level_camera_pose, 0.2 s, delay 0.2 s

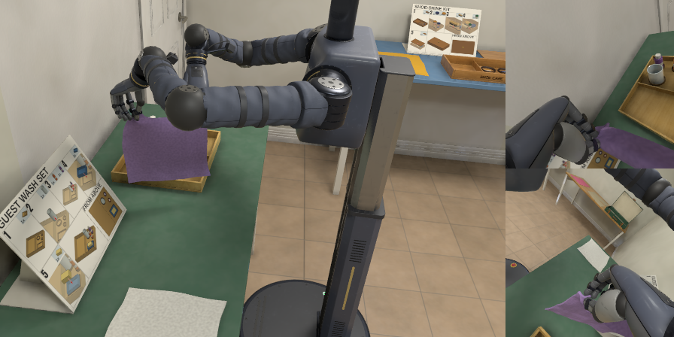R -115 645 1300, 0 100 0, 10 0 -100, 3, tips 15 48 121, 20 64 125, 4 68 125, -12 60 121, -28 63 109. L -313 646 1251, 0 100 0, 85 0 -52, 0, tips 15 -30 124, 20 -44 123, 4 -46 125, -13 -47 121, -28 -49 109. Base. Camera 975, 4 54 84, 100 -6 0
R471661575500600500510500400003t500500500i500500500m500500500r500500500l500500500 L422662563500600500585500448000t500500500i500500500m500500500r500500500l500500500 B500500500

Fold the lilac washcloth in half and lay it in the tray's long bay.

R472661575500600500510500401000t502514494i500488496m500496498r500502501 Lt502476492i500509496m501504497r500500501 B521498370
